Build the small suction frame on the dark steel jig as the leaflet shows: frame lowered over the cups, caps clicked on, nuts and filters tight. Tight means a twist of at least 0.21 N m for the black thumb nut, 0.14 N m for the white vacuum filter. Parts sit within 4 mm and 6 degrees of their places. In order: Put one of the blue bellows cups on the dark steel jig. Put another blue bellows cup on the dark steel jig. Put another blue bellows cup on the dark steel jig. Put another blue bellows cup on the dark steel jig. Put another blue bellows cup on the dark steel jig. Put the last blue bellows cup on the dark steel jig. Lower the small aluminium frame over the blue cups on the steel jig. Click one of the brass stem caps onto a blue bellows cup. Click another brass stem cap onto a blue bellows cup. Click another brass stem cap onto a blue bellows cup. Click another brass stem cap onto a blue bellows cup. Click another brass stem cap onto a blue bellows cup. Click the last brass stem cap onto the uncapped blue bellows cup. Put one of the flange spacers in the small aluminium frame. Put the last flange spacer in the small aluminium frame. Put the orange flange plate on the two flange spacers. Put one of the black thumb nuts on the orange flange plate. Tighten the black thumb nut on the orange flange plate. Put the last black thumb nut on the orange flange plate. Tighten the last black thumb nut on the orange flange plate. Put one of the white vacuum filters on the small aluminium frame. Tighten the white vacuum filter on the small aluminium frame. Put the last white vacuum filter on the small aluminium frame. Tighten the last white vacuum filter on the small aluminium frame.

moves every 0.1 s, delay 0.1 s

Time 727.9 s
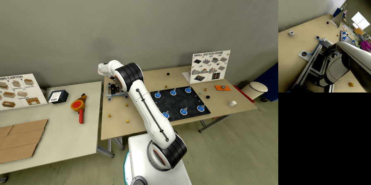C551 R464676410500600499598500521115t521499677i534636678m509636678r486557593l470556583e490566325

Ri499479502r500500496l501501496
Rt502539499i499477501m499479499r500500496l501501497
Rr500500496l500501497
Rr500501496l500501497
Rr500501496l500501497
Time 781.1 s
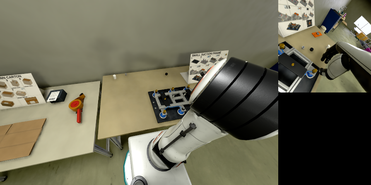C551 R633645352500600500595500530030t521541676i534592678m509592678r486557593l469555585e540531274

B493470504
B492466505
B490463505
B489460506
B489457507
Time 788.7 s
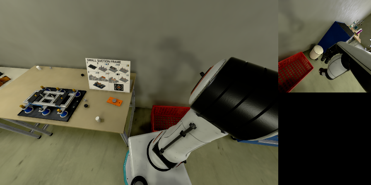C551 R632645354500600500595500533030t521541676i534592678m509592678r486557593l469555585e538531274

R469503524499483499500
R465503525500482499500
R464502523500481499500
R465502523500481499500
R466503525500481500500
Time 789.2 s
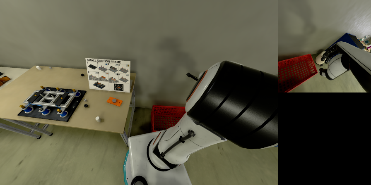C551 R616646365504600498580498560032t521540676i534593678m509593678r486557593l469555585e535531272

R466502527501481500500
R465501527501482500500
R464501525501482500500
R464502524501481500500
R464502525501481500500
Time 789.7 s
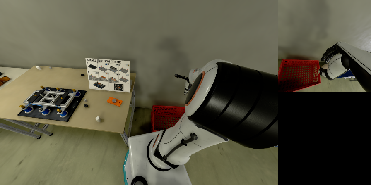C551 R595647380507600499551497586032t521540676i534593678m509593678r486557593l469555585e535531273

R465502526501482500500
R467502525501482500500
R468502525502481500500
R467502525502481500500
R466500526502482500500
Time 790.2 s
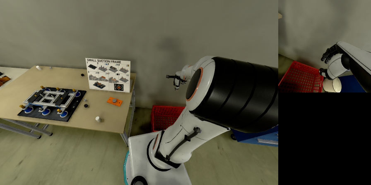C551 R578649394510600503518496598032t521540676i534593678m509593678r486557593l469555585e537531279

R466500527502482501500
R467500527502481501500
R467501526502481500500
R466501524502482500500
R464501524502482501500
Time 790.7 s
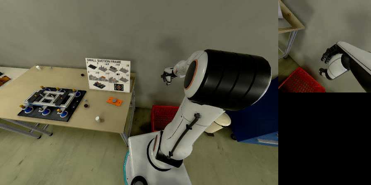C551 R560650408510599507483495598032t521540676i534593678m509593678r486557593l469555585e539533289

R463500525502481501500
R465501526502481500500
R467502525502482501500
R467503524503482501500
R467502523503481501500
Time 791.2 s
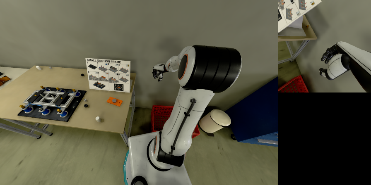C551 R541652421508599512450494587032t521540676i534593678m509593678r486557593l469555585e540537302

R467501523502481501500
R467501524502482501500
R467502524502482501500
R467502523503482502500
R467501523503481502500
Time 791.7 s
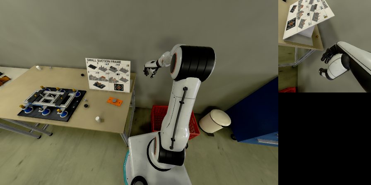C551 R522653435504599516423492564032t521540676i534593678m509593678r486557593l469555585e539545317

R468501524502481501500
R468501524502482501500
R466502523502482502500
R463504522502482502500
R461506522502483502500
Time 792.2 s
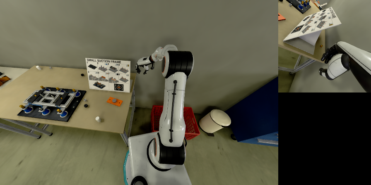C551 R505654446497598519407490536032t521540676i534593678m509593678r486557593l469555585e536555331

R459507519502485501500
R461506515501488501500
R462505512501490502500
R462505511501491502500
R464506510501493501500
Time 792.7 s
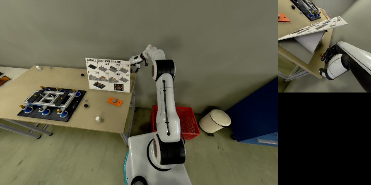C551 R481659456490598518401489508032t521540676i534593678m509593678r486557593l469555585e528577347

R466506508501494501500
R468505505501495501500
R470504503501496501500
R471504502501496501500
R476505502501497500500
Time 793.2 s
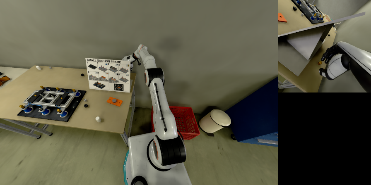C551 R463662460488598517401488497032t521540676i534593678m509593678r486557593l469555585e520594353

R486504501501498500500
R496500500
hold
hold
hold
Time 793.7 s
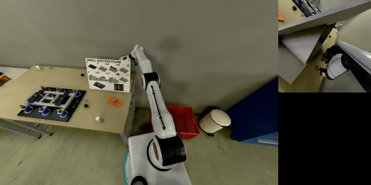C551 R457663460488598518401488495032t521540676i534593678m509593678r486557593l469555585e518599354

hold
R501499498
R502499497
hold
R501498499
hold
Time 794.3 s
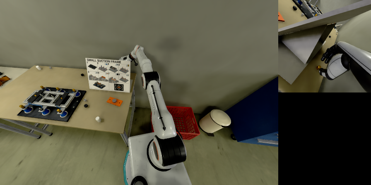C551 R458663460488598518401488495032t521540676i534593678m509593678r486557593l469555585e518598354

hold
R498509501502499500500
R495518503504498500500
R495524504503498500500
R497521505
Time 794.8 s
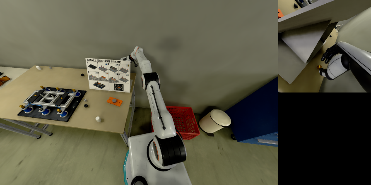C551 R456669461487597521401489493032t521540676i534593678m509593678r486557593l469555585e517603355

R499518503501500500500
R499513501
R500505500
hold
hold
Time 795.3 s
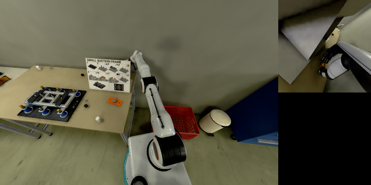C551 R455676463488597522401489492032t521540676i534593678m509593678r486557593l469555585e517609356

Rt501502500i500497500m500497500
Rt500504500i500495500m500494500
Ri500495500
Rt500504501i500495500m500494500
Rt500503501i500495500m500494500
Rt500504500i500495500m500494500
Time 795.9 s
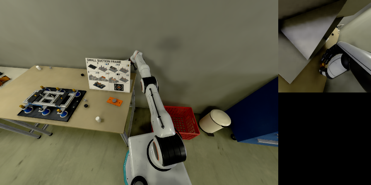C551 R455676463488597522401489492022t521544676i534587678m509587678r486557593l469555585e517609356

Rt500506500i500494500m500494500
Rt500506500i500494500m500494500
Rt501501500i500494500m500499500
Ri500494500m500500499
Rt501506498i499498499m500496498
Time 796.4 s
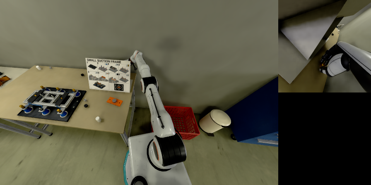C551 R455676463487597522401489492011t521547678i534578679m509581679r486557593l469555585e517609356

Rt501513497i499497498m500493497r500500498l501501498
Rt501516496i498496498m500492497r500500496l501501496
Rr500500496
Rt501513496m499492497r500500496l501501496
R501498498i499494498r499500496l501501497
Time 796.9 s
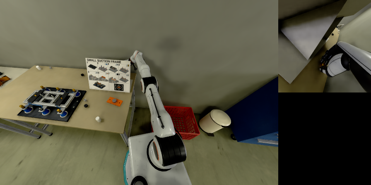C551 R455676463487597522401489492009t521549677i534578678m509580679r486557590l470556581e517609356

R505490497500499500500r499500496l501501497
R511482495r500501496l500501497
R521478491t501513497r500501496l500501497
R531479488r500501496l500501497
R542483488r500501497l500501497
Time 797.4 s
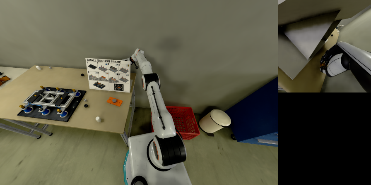C551 R462669461487597522401489491008t521549677i534578678m509580679r486558583l470558576e521593353

R550486489t501515495i498494497m500491496r499501497l500501497
R553487489t501517495i498493497r499502498
R552487488
R549487483499499499500m499490496r500502499
R545486478r500502499
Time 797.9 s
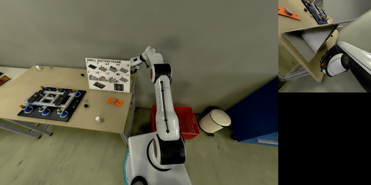C551 R485663456487596523401488491008t521550677i534578678m509580679r486560580l469559572e531579349

R539485469499499499500
R532485460498498500500
R521486453498498499500
R513487449498498499500
R506487447498497499500
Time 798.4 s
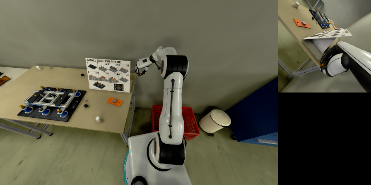C551 R504655438486596523401488489008t521550677i534578678m509580679r486561579l469559572e539560335

R503486447498497499500
R500487447498497499500
R499488446498497500500
R499489447498497500500
R499489449498497500500
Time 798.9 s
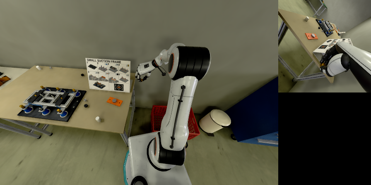C551 R506649409486596523402489485008t521550677i534578678m509580679r486561579l469559572e538542313

R499490459
R500492472497498500500
R500496486
R500499496
Rt501515496i499494498m499491496
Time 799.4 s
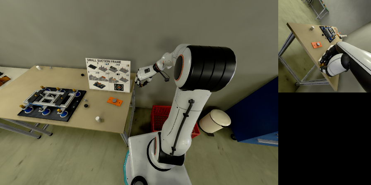C551 R506645391485597522402489482008t521550677i534578678m509580679r486561579l469559572e537535298

Rt501512496i499495498m500492496
hold
hold
R500499500m499493497
hold
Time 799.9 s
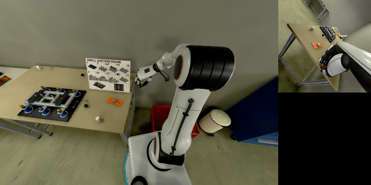C551 R506645391485597520402489482008t521549677i534577678m509579679r486561579l469559572e537536299

hold
hold
B498502500
B492510500
B485520501
